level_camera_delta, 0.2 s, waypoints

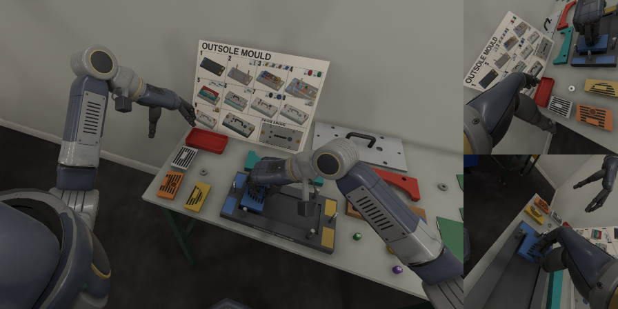R 82 539 314, -1 100 10, -94 -4 34, 7, tips 15 38 124, 24 59 125, 6 60 125, -10 42 56, -22 42 51. L -165 443 464, 0 100 0, -90 0 -43, 96, tips 15 12 123, 21 -106 124, 4 -106 125, -13 -107 122, -28 -104 102. Base. Camera 606, 0 77 64, 100 0 0

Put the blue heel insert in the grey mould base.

R502509499500500500493t504532484i497484493m499484492r500500500l501500500 L500500500 B500500500
